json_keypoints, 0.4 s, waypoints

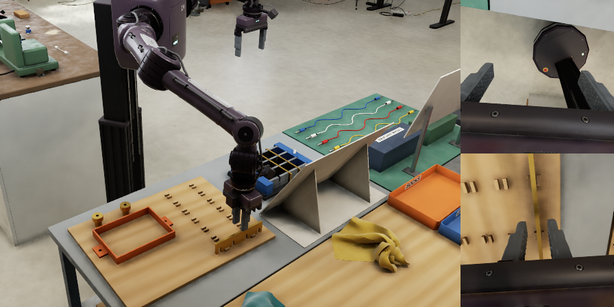R 514 -541 85, 0 0 -100, 80 -60 0, 26. L 386 48 378, 0 1 -100, -51 -86 -1, 110. Base. Camera 722 -1591 962, -20 83 -52, 97 26 5
{"right": {"points": [513.9, -541.7, 204.7, 495.6, -527.7, 84.7, 532.3, -555.2, 84.6]}, "left": {"points": [386.2, 47.2, 498.1, 353.2, -8.0, 377.7, 419.4, 103.9, 378.5]}, "base": [0.0, 0.0, 0.000]}

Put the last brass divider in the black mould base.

{"right": {"points": [513.2, -542.7, 153.6, 494.6, -528.7, 33.7, 531.6, -555.9, 33.5]}, "left": {"points": [386.2, 47.2, 498.1, 353.2, -8.0, 377.8, 419.4, 103.8, 378.5]}}
